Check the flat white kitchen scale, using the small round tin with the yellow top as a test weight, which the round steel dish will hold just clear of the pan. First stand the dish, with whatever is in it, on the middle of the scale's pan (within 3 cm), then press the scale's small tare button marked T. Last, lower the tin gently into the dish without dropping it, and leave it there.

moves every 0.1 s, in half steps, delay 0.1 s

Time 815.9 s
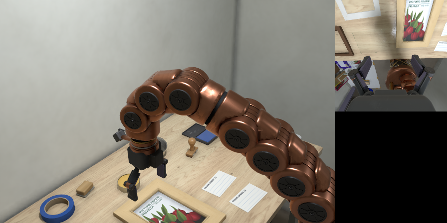C530 R483655419500600500564500577096e536597397

hold
R501504512500496500500
R503510530502490501460
R503518555505482503460
R503526580507474504460
R504532598509468504460
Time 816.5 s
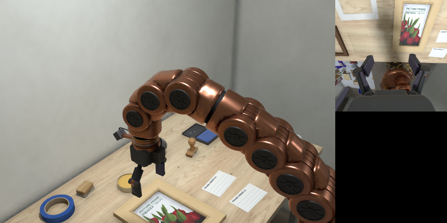C530 R483658428499600502556499583082e536598400

R508536605511464503460
R504536608514464505465
R505536610516464504500
R507536610515464502500
R505534610515464502500
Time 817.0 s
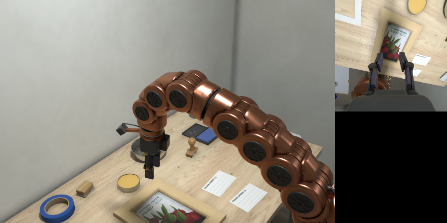C530 R484668456494599511527492596037e536604414

R504534608515464502500
R504536608515464501500
R507538610516464500500
R506538608516464500500
R506538606516464500500
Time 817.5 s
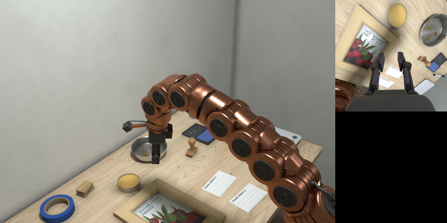C530 R485677485489598519495480598034e535614431

R503542602516466500500
R505544596516468498500
R504548592516468496500
R502544584516470498500
R502546574514474499500
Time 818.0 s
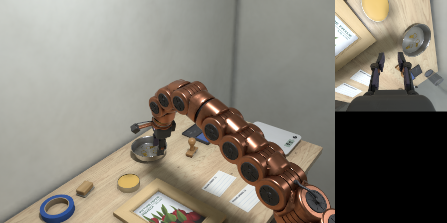C530 R486688510485595527465469589034e534628447

R502536557512480499500
R502526541510486500500
R499516523508490500500
hold
hold
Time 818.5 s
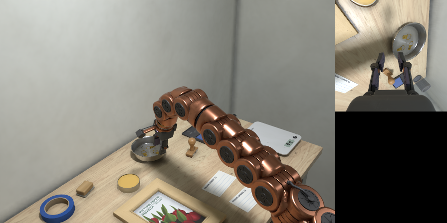C530 R486696522482593531453464580034e534638455

hold
hold
hold
R498514509
R496528517
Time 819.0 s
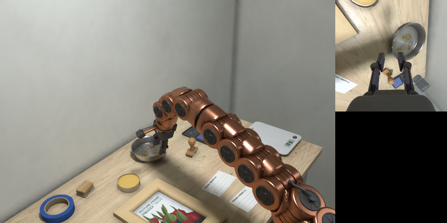C530 R486696522481593532453463580034e534637455

R494542524
R492546525
R491552523
R492544518500500500485
R495532512
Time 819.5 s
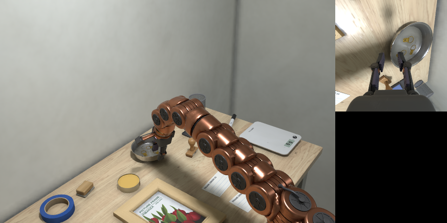C530 R484708528482593532453463580034e532648460

R496528509
R497516505
hold
hold
R500498500500500500481
